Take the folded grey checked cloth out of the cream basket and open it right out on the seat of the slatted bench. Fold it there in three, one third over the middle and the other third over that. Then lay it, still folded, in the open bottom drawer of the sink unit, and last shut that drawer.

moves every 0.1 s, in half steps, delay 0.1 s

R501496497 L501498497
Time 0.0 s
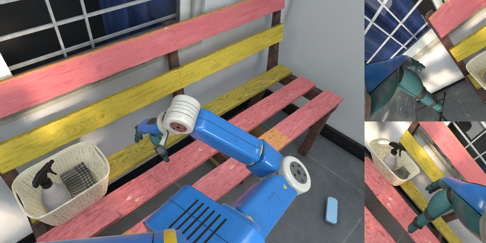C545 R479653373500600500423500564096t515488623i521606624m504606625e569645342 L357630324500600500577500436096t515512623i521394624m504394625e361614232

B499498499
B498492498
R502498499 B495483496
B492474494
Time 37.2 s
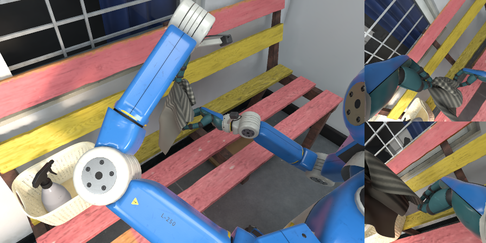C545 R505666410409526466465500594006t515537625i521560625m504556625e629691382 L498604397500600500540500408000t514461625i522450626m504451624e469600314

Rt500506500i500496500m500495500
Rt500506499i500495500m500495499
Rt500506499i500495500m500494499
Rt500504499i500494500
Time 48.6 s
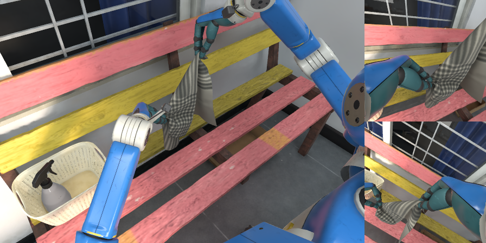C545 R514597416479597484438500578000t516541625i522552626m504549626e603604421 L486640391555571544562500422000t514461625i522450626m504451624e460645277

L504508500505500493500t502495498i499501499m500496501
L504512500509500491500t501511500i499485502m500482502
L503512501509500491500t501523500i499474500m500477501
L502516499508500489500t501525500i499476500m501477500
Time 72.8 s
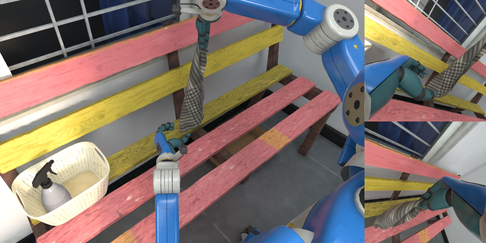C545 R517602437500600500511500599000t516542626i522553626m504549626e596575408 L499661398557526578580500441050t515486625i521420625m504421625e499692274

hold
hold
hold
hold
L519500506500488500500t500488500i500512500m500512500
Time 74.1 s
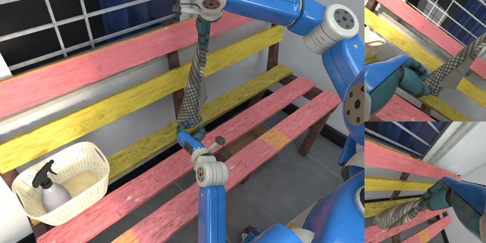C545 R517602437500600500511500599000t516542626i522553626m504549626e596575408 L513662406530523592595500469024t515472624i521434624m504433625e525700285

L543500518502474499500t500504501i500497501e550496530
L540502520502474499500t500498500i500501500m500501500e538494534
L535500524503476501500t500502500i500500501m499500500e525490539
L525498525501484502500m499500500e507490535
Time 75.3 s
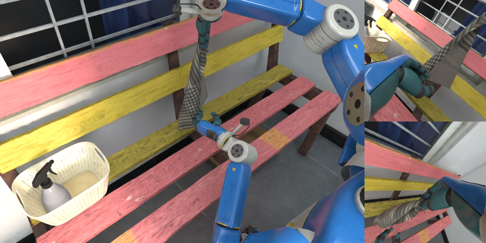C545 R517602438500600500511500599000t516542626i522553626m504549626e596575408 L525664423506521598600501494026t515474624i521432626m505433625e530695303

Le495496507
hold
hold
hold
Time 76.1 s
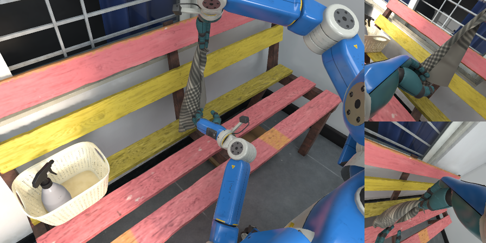C545 R517602438500600500511500599000t516542626i522553626m504549626e596575408 L525664424506522597600501494026t515474624i521432626m505433625e529694306

L501496497
hold
hold
hold
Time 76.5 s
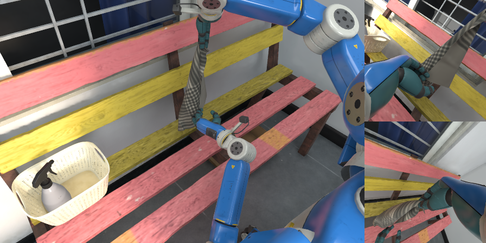C545 R517602437500600500511500599000t516542626i522553626m504549626e596575408 L525664424506522597600501494026t515474624i521432626m505433625e529694305

hold
hold
hold
hold
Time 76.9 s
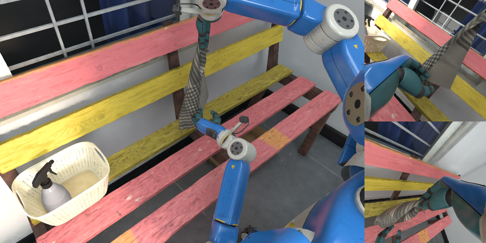C545 R517602438500600500511500599000t516542626i522553626m504549626e596575408 L525664424506522597600501494026t515474624i521432626m505433625e529694305

hold
hold
hold
hold
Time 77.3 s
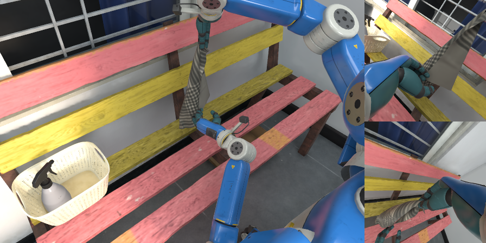C545 R517602438500600500511500599000t516542626i522553626m504549626e596575408 L525664424506522597600501494026t515474624i521432626m505433625e529694305

hold
hold
L499496485502500499500e481500494
L497496472e461500486
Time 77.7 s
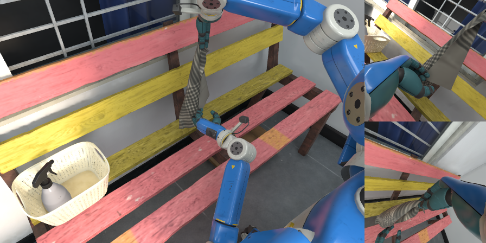C545 R517602438500600500511500599000t516542626i522553626m504549626e596575408 L525664424506521597600501494026t515474624i521432626m505433625e529694305

L496496466e453500484
L498494465e452496487
L498496465e452494487
L498496467e455494487
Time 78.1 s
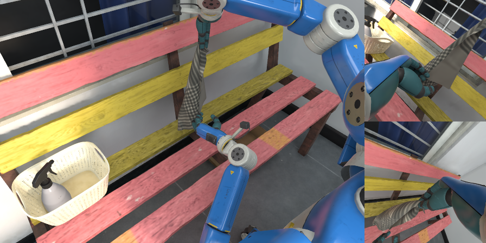C545 R517602438500600500511500599000t516542626i522553626m504549626e596575408 L525663417506521598600500494026t515474624i521432626m505433625e520694302

L500498479e471496493
hold
hold
L499496498
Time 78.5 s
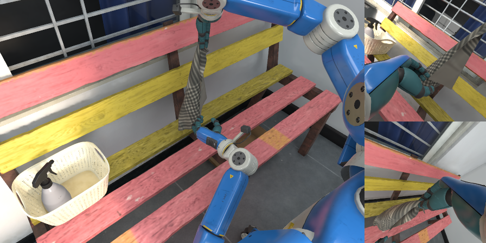C545 R517602437500600500511500599000t516542626i522553626m504549626e596575408 L524664414506521598600500494026t515474624i521432626m505433625e514693300

hold
hold
hold
hold
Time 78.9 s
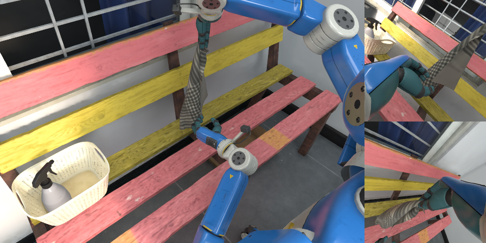C545 R517602437500600500511500599000t516542626i522553626m504549626e596575408 L524663414506521598600500494026t515474624i521432626m505433625e514693300

hold
L502498499502500499500
hold
hold
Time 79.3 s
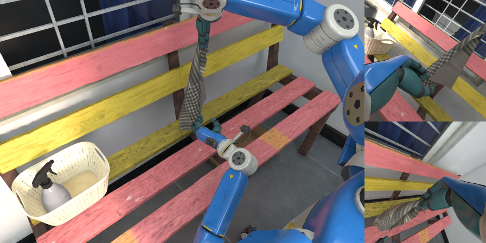C545 R517602437500600500511500599000t516542626i522553626m504549626e596575408 L524664414506520598600500494026t515474624i521432626m505433625e514693300

hold
hold
hold
hold
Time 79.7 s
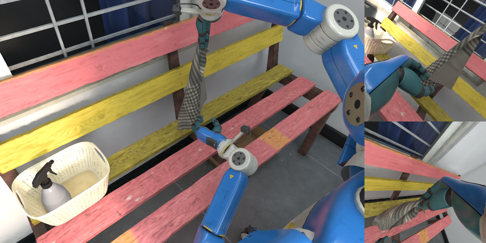C545 R517602437500600500511500599000t516542626i522553626m504549626e596575408 L524664414506520598600500494026t515474624i521432626m505433625e515693300

hold
hold
hold
hold
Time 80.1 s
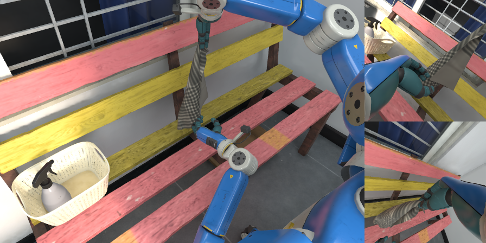C545 R517602437500600500511500599000t516542626i522553626m504549626e596575408 L524664414506520598600500494026t515474624i521432626m505433625e515693300

hold
hold
hold
hold
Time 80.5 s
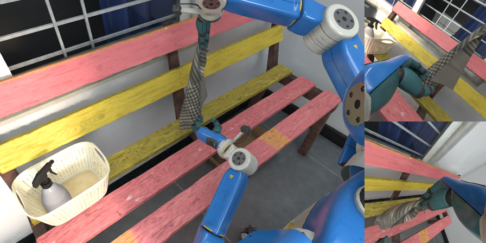C545 R517602437500600500511500599000t516542626i522553626m504549626e596575408 L524664414506520598600500494026t515474624i521432626m505433625e515693300

hold
hold
hold
hold
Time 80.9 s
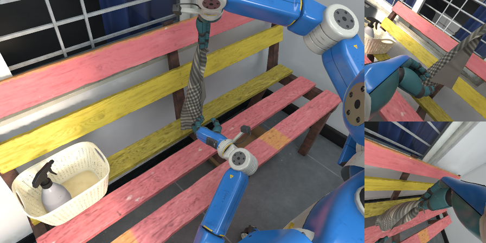C545 R517602437500600500511500599000t516542626i522553626m504549626e596575408 L524664414506520598600500494026t515474624i521432626m505433625e515693300

hold
hold
hold
hold
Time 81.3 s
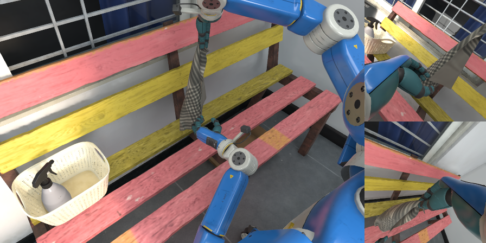C545 R517602437500600500511500599000t516542626i522553626m504549626e596575408 L524664414506520598600500494026t515474624i521432626m505433625e515693300

hold
hold
hold
hold
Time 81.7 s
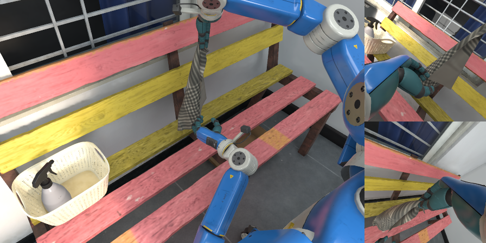C545 R517602437500600500511500599000t516542626i522553626m504549626e596575408 L524664414506520598600500494026t515474624i521432626m505433625e515693300

hold
hold
hold
hold
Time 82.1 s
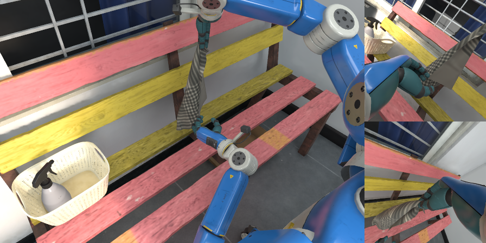C545 R517602437500600500511500599000t516542626i522553626m504549626e596575408 L524664414506520598600500494026t515474624i521432626m505433625e515693300

hold
hold
hold
hold
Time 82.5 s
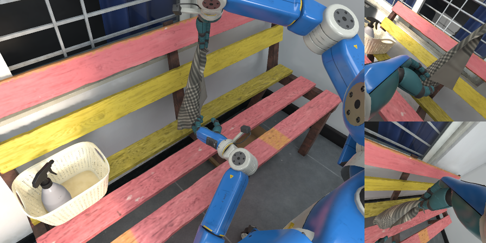C545 R517602437500600500511500599000t516542626i522553626m504549626e596575408 L524664414506520598600500494026t515474624i521432626m505433625e515693300

hold
hold
hold
hold
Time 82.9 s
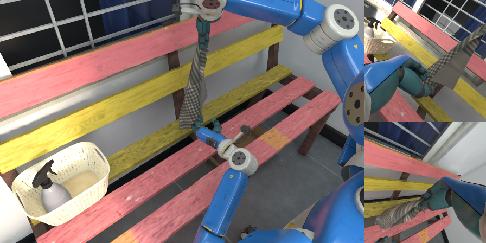C545 R517602437500600500511500599000t516542626i522553626m504549626e596575408 L524664414506520598600500494026t515474624i521432626m505433625e515693300

hold
hold
hold
hold
